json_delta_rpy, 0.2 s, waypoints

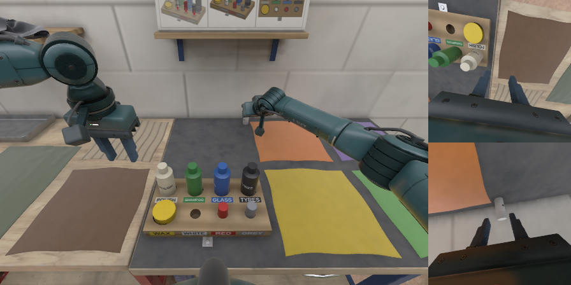R 758 -148 912, 76 10 -65, -14 99 0, 42. L 416 206 1004, 8 -1 -100, 8 100 0, 41. Base. Head 0 39. Camera 115 0 1285, 78 0 -63, 0 -100 0

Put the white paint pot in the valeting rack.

{"right": {"position": {"x": 6.1, "y": 2.8, "z": 1.9}, "rotation": {"roll": 0.0, "pitch": -0.2, "yaw": 0.0}}, "left": {"position": {"x": -0.1, "y": -0.2, "z": 0.0}}, "base": {"forward": 0.1, "left": 0.0, "turn_left": 0.0}}
